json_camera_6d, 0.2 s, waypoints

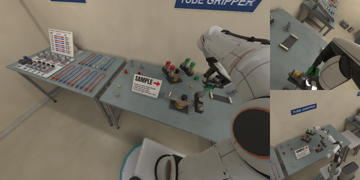R 464 -27 561, 2 66 76, 94 25 -24, 11, tips 22 45 176, 22 91 178, 10 64 89, -14 60 79, -31 59 72. Base. Camera 643, 0 -65 -76
{"arm": {"position": [0.464, -0.027, 0.561], "rotation": [0.350, -0.711, 0.610, 0.937, 0.254, -0.241], "gripper": 0.011, "thumb": [0.022, 0.045, 0.176], "index": [0.022, 0.091, 0.178], "middle": [0.010, 0.064, 0.089], "ring": [-0.014, 0.060, 0.079], "little": [-0.031, 0.059, 0.072]}, "base": [0.000, 0.000, 0.000]}

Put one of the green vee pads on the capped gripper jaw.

{"arm": {"position": [0.464, -0.024, 0.565], "rotation": [0.349, -0.711, 0.610, 0.937, 0.254, -0.240], "gripper": 0.000, "thumb": [0.023, 0.058, 0.173], "index": [0.024, 0.079, 0.174], "middle": [0.010, 0.063, 0.089], "ring": [-0.015, 0.060, 0.080], "little": [-0.030, 0.059, 0.073]}, "base": [0.000, 0.000, 0.000]}
